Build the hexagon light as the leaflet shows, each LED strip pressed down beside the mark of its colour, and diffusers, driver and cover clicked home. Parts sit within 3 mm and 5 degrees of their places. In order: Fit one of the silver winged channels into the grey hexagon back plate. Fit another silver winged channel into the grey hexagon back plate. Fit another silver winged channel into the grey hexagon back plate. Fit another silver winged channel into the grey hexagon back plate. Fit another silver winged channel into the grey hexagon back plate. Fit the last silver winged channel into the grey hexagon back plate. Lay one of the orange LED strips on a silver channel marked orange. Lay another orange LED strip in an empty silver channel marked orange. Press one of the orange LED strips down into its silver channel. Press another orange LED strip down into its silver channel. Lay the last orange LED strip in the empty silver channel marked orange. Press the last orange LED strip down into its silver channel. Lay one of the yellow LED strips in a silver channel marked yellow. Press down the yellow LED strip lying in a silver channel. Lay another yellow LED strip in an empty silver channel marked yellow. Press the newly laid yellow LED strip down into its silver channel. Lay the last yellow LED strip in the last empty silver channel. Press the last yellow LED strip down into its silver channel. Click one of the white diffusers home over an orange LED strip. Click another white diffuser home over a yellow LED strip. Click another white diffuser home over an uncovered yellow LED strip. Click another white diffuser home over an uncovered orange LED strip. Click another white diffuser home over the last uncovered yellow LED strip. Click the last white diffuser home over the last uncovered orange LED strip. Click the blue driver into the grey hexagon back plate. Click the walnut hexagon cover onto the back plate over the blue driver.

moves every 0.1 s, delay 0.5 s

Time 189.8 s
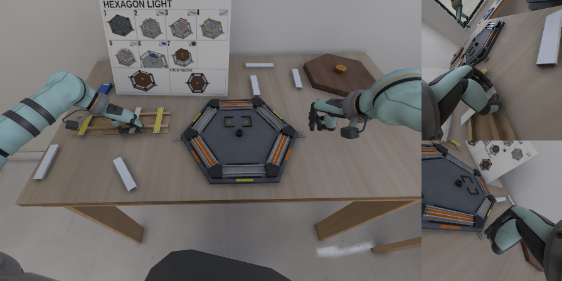C554 R565599332500600500462500592000t518537567i515540604m505537562e624557255 L436620348506600500400506499008t514476591i515449592m506463560e383574282 E512546

L500489500
L500488500
L501486500
L501485500
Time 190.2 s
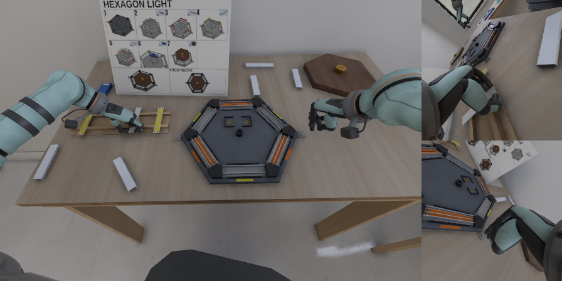C554 R565599332500600500462500592000t518537567i515540604m505537562e624557255 L436619348506600500400506499008t514476591i515449592m506463559e383573282 E512546

L500485500
L500485499
L500485499
L500485499
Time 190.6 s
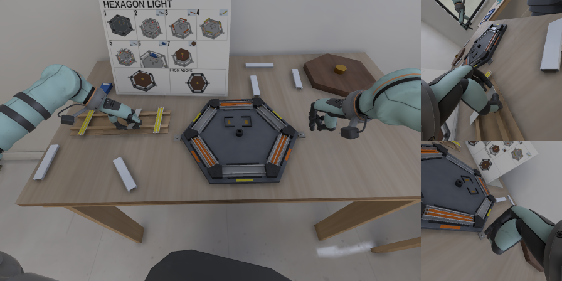C554 R565599332500600500462500592000t518537567i515540604m505537562e624557255 L436615348506600500400506499008t514476591i515449592m506463559e382571283 E512546

L500485499
L500486498
L501486498
L501486498
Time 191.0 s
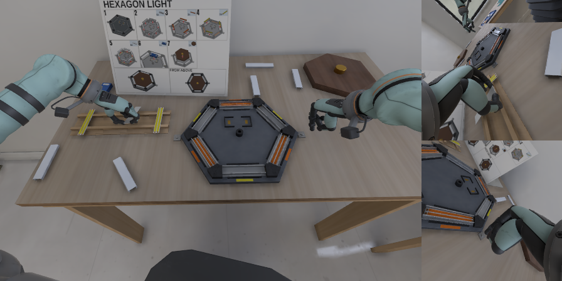C554 R565599332500600500462500592000t518537567i515540604m505537562e624557255 L436609348506600500400506499008t514476591i515449592m506463559e381568284 E512546

L500487498
L500488498
L500488497
L500489497
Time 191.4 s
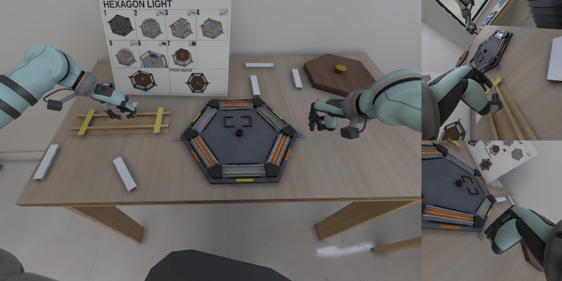C554 R565599332500600500462500592000t518537567i515540604m505537562e624557255 L436603348506600500400506499008t514476591i515449592m506463559e381565284 E512546

L500490497
L501491496
L501492497
L500493497
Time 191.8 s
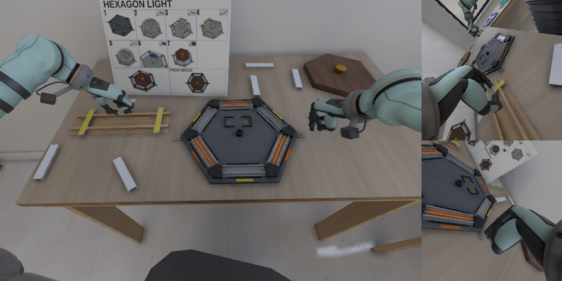C554 R565599332500600500462500592000t518537567i515540604m505537562e624557255 L436598348506600500400506499008t514476591i515449592m506463559e380562284 E512546

L500495497
L500496498
hold
L501497498
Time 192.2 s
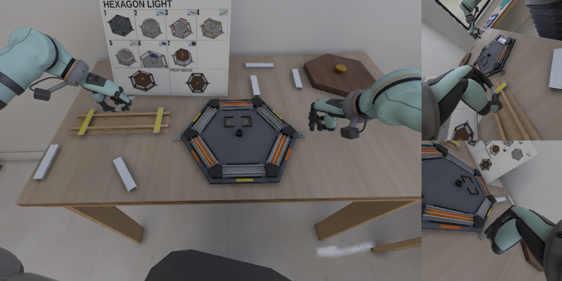C554 R565599332500600500462500592000t518537567i515540604m505537562e624557255 L436594347506600500400506499008t514476591i515449592m506463559e379559284 E512546

hold
hold
hold
hold
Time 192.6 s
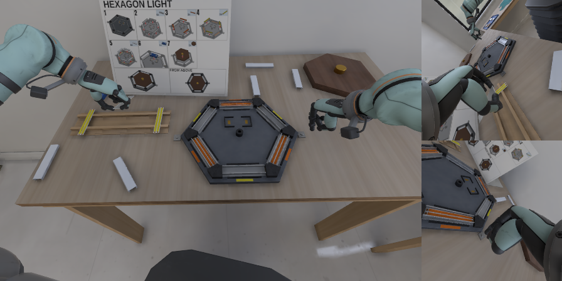C554 R565599332500600500462500592000t518537567i515540604m505537562e624557255 L436593346506600500400506499008t514476591i515449592m506463559e379558283 E512546

hold
hold
hold
hold
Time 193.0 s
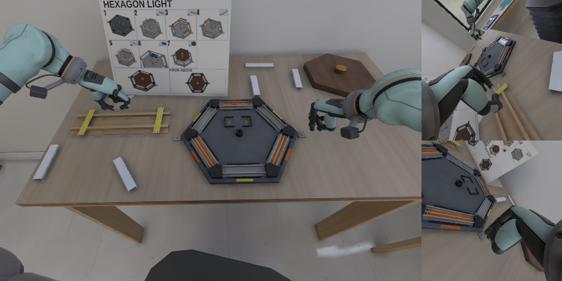C554 R565599332500600500462500592000t518537567i515540604m505537562e624557255 L436592346506600500400506499008t514476591i515449592m506463559e379558283 E512546

hold
hold
hold
hold
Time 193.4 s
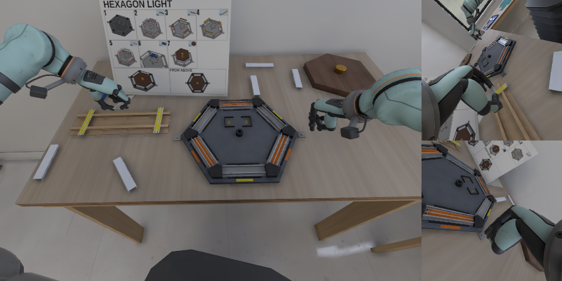C554 R565599332500600500462500592000t518537567i515540604m505537562e624557255 L436592346506600500400506499008t514476591i515449592m506463559e379558283 E512546

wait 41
L500498498
L500498497
L500498495m500500501
L500498493
L500498492
L500498491
L500499491
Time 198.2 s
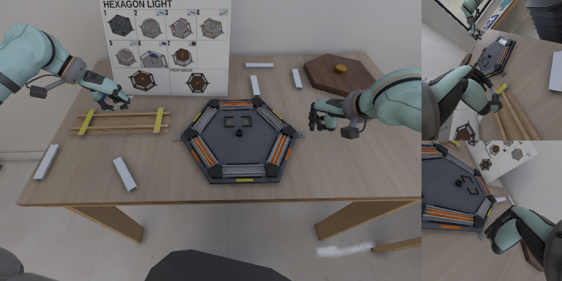C554 R565599332500600500462500592000t518537567i515540604m505537562e624557255 L436592346506600500400506499008t514476591i515449592m506463559e379558283 E512546

L501499491
L501498493
L500498494t500500499
L500498495
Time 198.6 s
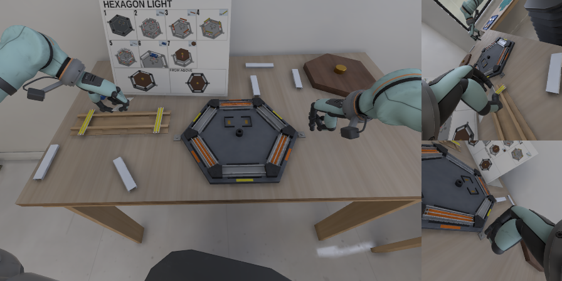C554 R565599332500600500462500592000t518537567i515540604m505537562e624557255 L436592344506600500400506499008t514476591i515449592m506463560e377557281 E512546

hold
L500499498i500501500
hold
hold
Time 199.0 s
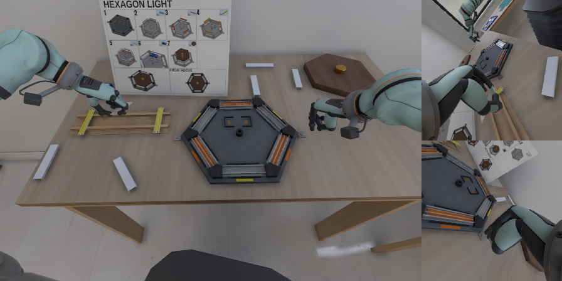C554 R565599332500600500462500592000t518537567i515540604m505537562e624557255 L436592341506600501400506499008t514476591i515449592m506463560e376556279 E512546

hold
L501499497t500498500i500502499
L501500494
L500503490
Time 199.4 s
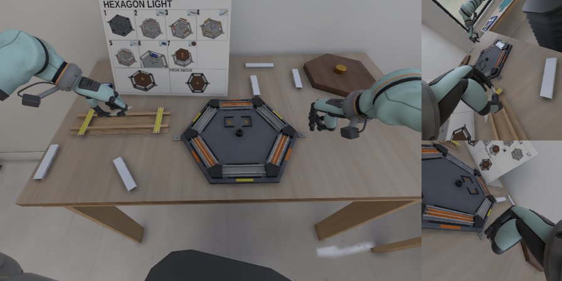C554 R565599332500600500462500592000t518537567i515540604m505537562e624557255 L436592340506600500400506499008t515477590i515449592m506463560e375556278 E512546

L500506487m500500499
L500510484
L500513482e495506487
L500514483
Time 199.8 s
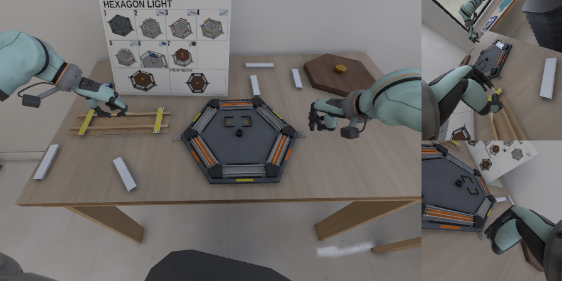C554 R565599332500600500462500592000t518537567i515540604m505537562e624557255 L436592339506600500400506499008t515477590i515448592m506463560e375556278 E512546

L500514486
L501514490
L501512494
L500509496
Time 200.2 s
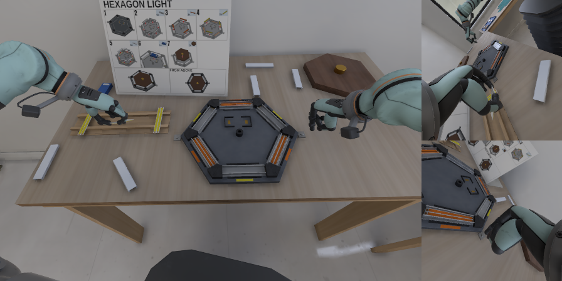C554 R565599332500600500462500592000t518537567i515540604m505537562e624557255 L436596334506600501400506499008t515476591i515448592m506463559e373556274 E512546

L500507497
L501505497
L501502498
L500501499
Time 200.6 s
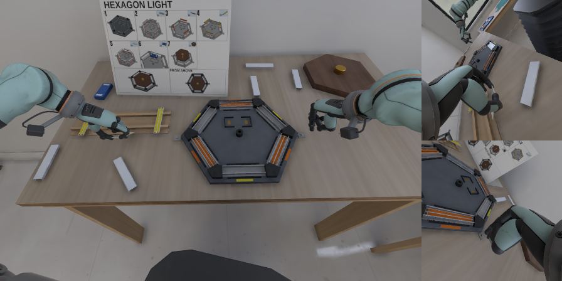C554 R565599332500600500462500592000t518537567i515540604m505537562e624558255 L436603329506600500400506499008t515476591i515448592m506463559e372559269 E512546

hold
hold
hold
L500497499
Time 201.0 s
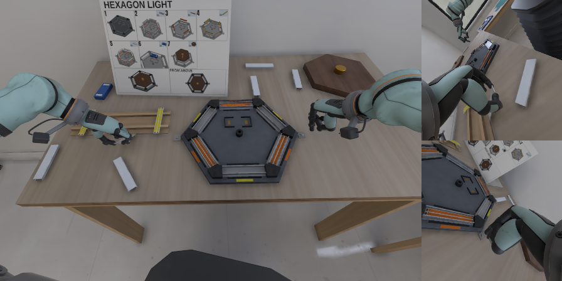C554 R565599332500600500462500592000t518537567i515540604m505537562e624558255 L436607328506600500400506499007t515476591i515448592m506463559e372561268 E512546

L501496499
L501495501
L500494503
L500493504
L500492505
